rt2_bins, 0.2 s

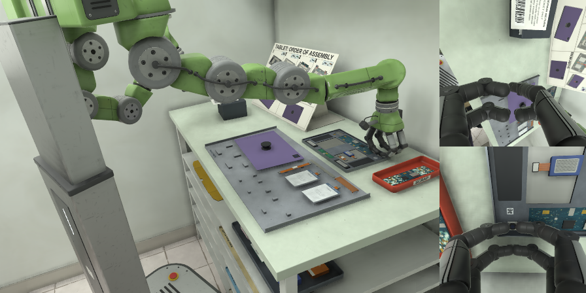R 634 -521 6, 4 -6 -100, 41 91 -4, 7, tips 18 -11 132, 18 12 131, -18 6 129, -18 -6 129. L 470 131 179, 35 -34 -87, 75 -45 48, 0, tips 0 0 147, 18 -11 108, -18 -11 108, -18 11 109. Base. Camera -306 -848 540, 58 68 -45, 72 -68 -12

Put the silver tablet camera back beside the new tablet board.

0 128 128 128 128 128 128 233 128 122 130 129 135 131 128 132 130 128 123 130 128 128 128 128 128 128 255 128 128 128 128 128 128 128 128 128 128 128 128 128 128 128
